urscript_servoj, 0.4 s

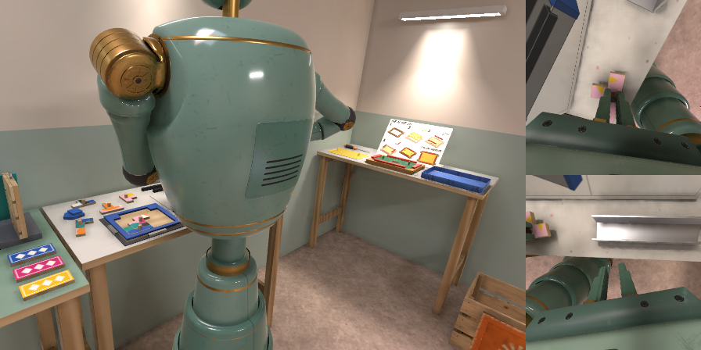R joints -23 68 -30 136 41 -73 67, 215 -296 71, 25 7 -97, 26 -97 0, 20. L joints 31 -11 -73 77 63 -117 30, 281 -118 42, 0 0 -100, -99 -13 0, 11. Torso joints 451. Base. Camera -574 494 516, 65 -69 -32, -71 -70 8
servoj([-0.4010, 1.1841, -0.5177, 2.3797, 0.7177, -1.2659, 1.1614]) # right
rq_move(209) # right
servoj([0.5412, -0.1842, -1.2692, 1.3451, 1.1000, -2.0437, 0.5300]) # left
rq_move(230) # left
set_torso([0.451])
set_base([0.000, 0.000, 0.0000])

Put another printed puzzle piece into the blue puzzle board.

servoj([-0.4020, 1.1865, -0.5163, 2.3830, 0.7183, -1.2674, 1.1640]) # right
servoj([0.5580, -0.1518, -1.2468, 1.4441, 1.1959, -2.1611, 0.9078]) # left
rq_move(255) # left
set_torso([0.450])
